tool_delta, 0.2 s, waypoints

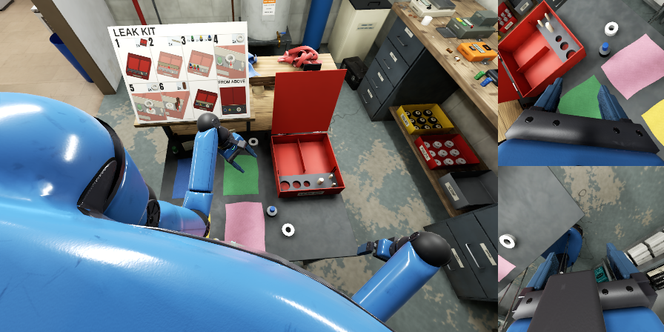R 417 729 71, 0 100 0, 90 0 -44, 94. L -8 691 415, 55 83 -14, -64 30 -71, 67. Base. Head 26 60. Camera 910, 0 87 50, 100 0 0

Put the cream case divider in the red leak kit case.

R500500500 L490512486507503485500 B500500500 E499500
